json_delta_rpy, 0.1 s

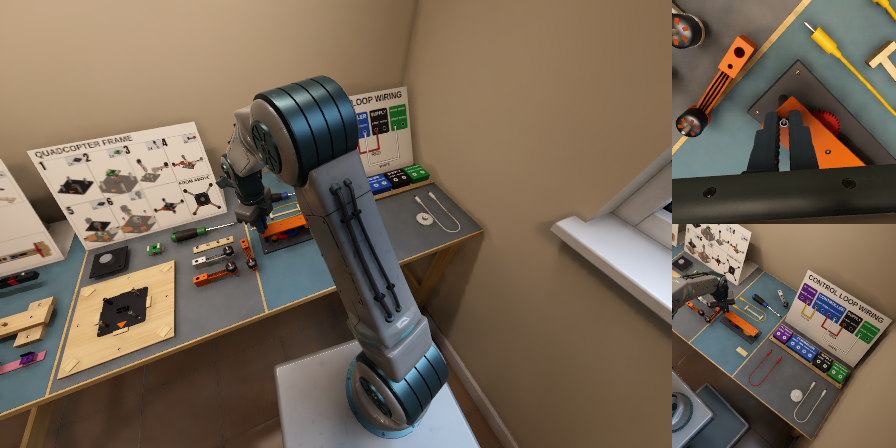R 530 192 75, 2 0 -100, 82 -57 1, 8. Base. Camera -1 127 643, 63 -20 -75, -29 -96 0

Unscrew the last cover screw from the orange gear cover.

{"arm": {"position": {"x": 0.3, "y": 0.0, "z": 0.0}, "rotation": {"roll": -0.3, "pitch": -0.1, "yaw": 11.2}, "grip": 0.00}}
